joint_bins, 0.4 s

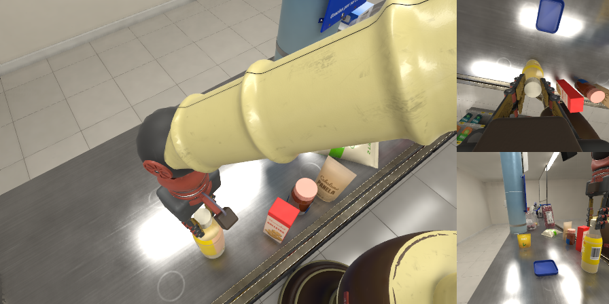R joints 9 7 29 93 0 50 22, 568 -85 240, 0 0 -100, -52 -86 0, 34. Torso joints 330. Camera 465 70 762, 13 -52 -84, -98 -18 -4

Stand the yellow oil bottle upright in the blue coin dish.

128 123 123 127 127 139 129 28 128
